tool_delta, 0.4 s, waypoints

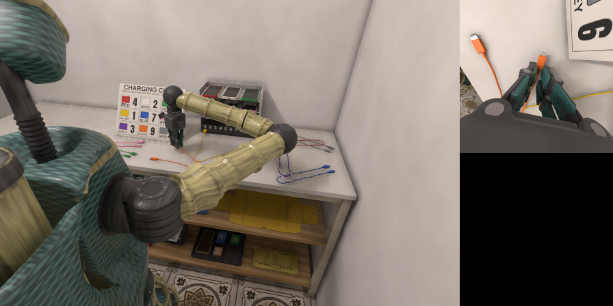R -235 585 999, -4 100 3, 64 0 77, 12. Base. Camera 1392, 1 54 84, 100 -3 0

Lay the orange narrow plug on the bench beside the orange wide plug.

R527436517502501462496
